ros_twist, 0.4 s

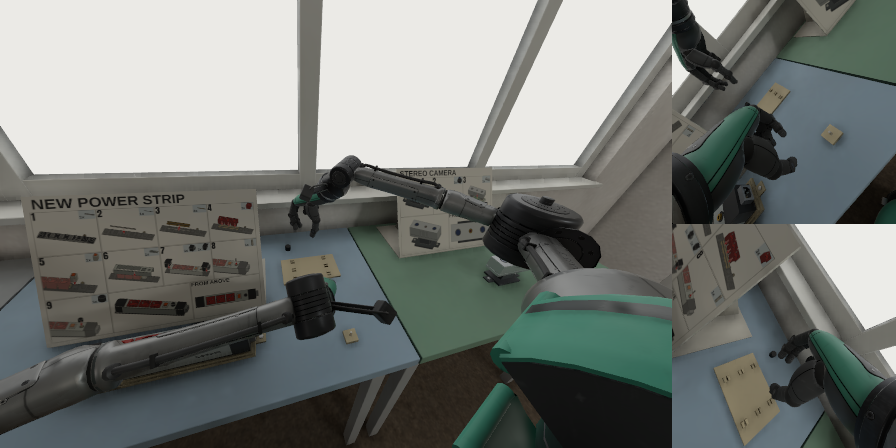R 599 -299 144, 0 1 -100, 95 30 0, 42, tips 15 18 124, 23 75 126, 6 75 125, -10 40 66, -22 39 59. L 375 -224 77, 3 -2 -100, -79 62 -4, 22, tips 15 -23 124, 15 -75 126, 6 -44 75, -10 -40 66, -21 -39 60. Base. Camera 145 -53 508, 66 -51 -55, -57 -82 9

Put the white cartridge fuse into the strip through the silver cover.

right_twist: {linear: {x: 0.000, y: 0.000, z: 0.000}, angular: {x: 0.00, y: 0.00, z: 0.00}}
right_gripper: {position: 0.042}
right_thumb: {thumb_x: 0.000, thumb_y: 0.000, thumb_z: 0.000}
right_index: {index_x: 0.000, index_y: 0.000, index_z: 0.000}
right_middle: {middle_x: 0.000, middle_y: 0.000, middle_z: 0.000}
right_ring: {ring_x: 0.000, ring_y: 0.000, ring_z: 0.000}
right_little: {little_x: 0.000, little_y: 0.000, little_z: 0.000}
left_twist: {linear: {x: -0.068, y: -0.122, z: -0.063}, angular: {x: 0.00, y: -0.02, z: -0.32}}
left_gripper: {position: 0.007}
left_thumb: {thumb_x: 0.001, thumb_y: -0.013, thumb_z: -0.002}
left_index: {index_x: 0.002, index_y: 0.019, index_z: -0.002}
left_middle: {middle_x: 0.000, middle_y: -0.001, middle_z: -0.003}
left_ring: {ring_x: 0.000, ring_y: 0.000, ring_z: 0.000}
left_little: {little_x: 0.000, little_y: 0.000, little_z: 0.000}
cmd_vel: {linear: {x: 0.000, y: 0.000}, angular: {z: 0.000}}
